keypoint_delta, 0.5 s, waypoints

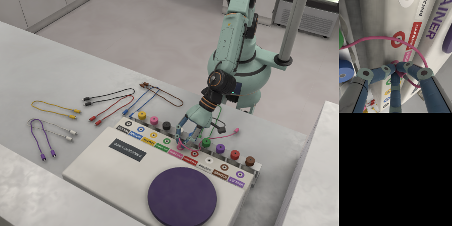R 57 891 759, -50 77 -40, -65 -64 -42, 7, tips 0 -9 146, 11 4 148, -11 6 148. Base. Camera 1027, 1 70 71, 100 -1 0

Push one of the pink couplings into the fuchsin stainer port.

R498499498497496499505505505t500499500i491498496m509497496 B500500500
